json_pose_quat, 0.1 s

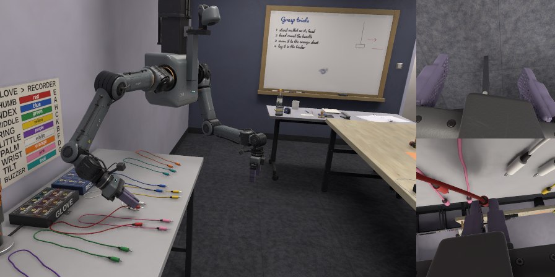R 228 -680 857, 64 38 -66, -52 86 -1, 10. L 489 49 746, 0 0 -100, 0 -100 0, 94. Base. Camera 880 -1548 1436, -38 88 -29, 91 41 5
{"right": {"position": [0.228, -0.680, 0.857], "rotation": [0.396, -0.245, 0.878, 0.107], "gripper": 0.010}, "left": {"position": [0.489, 0.049, 0.746], "rotation": [0.000, -1.000, 0.000, 0.000], "gripper": 0.094}, "base": [0.000, 0.000, 0.000]}

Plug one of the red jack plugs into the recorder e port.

{"right": {"position": [0.196, -0.669, 0.893], "rotation": [0.323, -0.256, 0.907, 0.091], "gripper": 0.000}}
